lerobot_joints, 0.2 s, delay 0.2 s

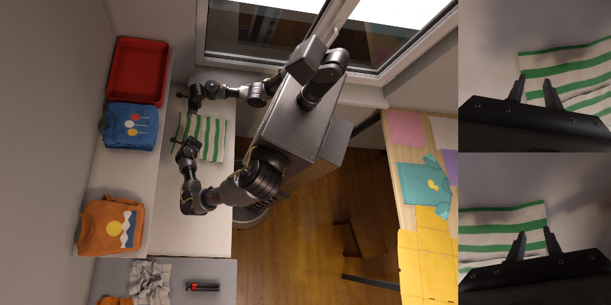R joints 15 0 -16 70 -23 -74 11, 510 -129 64, 15 8 -99, 45 -89 -1, 36. L joints 23 20 -64 85 -30 -59 89, 436 87 63, 32 -12 -94, -11 -99 9, 36. Torso joints 944. Base. Camera 172 513 1434, 2 -36 -93, -89 -42 14
{"right_j1.pos": 15.2, "right_j2.pos": -0.2, "right_j3.pos": -15.6, "right_j4.pos": 69.5, "right_j5.pos": -22.7, "right_j6.pos": -73.6, "right_j7.pos": 11.2, "right_grip.pos": 32, "left_j1.pos": 23.1, "left_j2.pos": 19.6, "left_j3.pos": -64.4, "left_j4.pos": 85.1, "left_j5.pos": -30.3, "left_j6.pos": -58.9, "left_j7.pos": 89.5, "left_grip.pos": 32, "t1.pos": 944.3, "forward.pos": 0.0, "left.pos": 0.0, "turn_left.pos": 0.0}

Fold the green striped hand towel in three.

{"right_j1.pos": 18.8, "right_j2.pos": 1.4, "right_j3.pos": -18.1, "right_j4.pos": 59.5, "right_j5.pos": -23.0, "right_j6.pos": -55.7, "right_j7.pos": 5.4, "right_grip.pos": 32, "left_j1.pos": 27.5, "left_j2.pos": 17.9, "left_j3.pos": -75.5, "left_j4.pos": 76.8, "left_j5.pos": -12.0, "left_j6.pos": -56.8, "left_j7.pos": 83.0, "left_grip.pos": 32, "t1.pos": 944.3, "forward.pos": 0.1, "left.pos": 0.0, "turn_left.pos": 0.0}
